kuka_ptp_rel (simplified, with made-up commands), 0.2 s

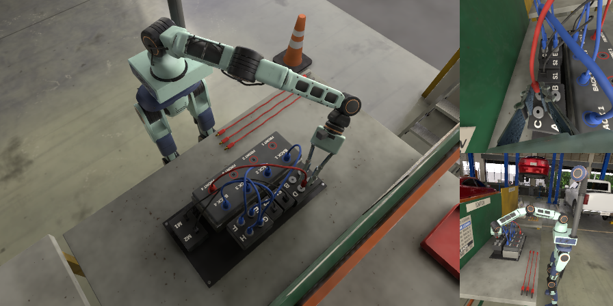R joints -12 75 40 48 96 -92 -57, 695 113 195, 23 -70 -68, -95 -31 0, 16. Torso joints 452. Base. Camera 881 -370 1161, -39 31 -87, 63 78 -1

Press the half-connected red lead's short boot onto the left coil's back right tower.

PTP_REL {A1 -0.08, A2 0.38, A3 -0.22, A4 0.13, A5 -0.23, A6 0.15, A7 0.23}
GRIP(7.7)
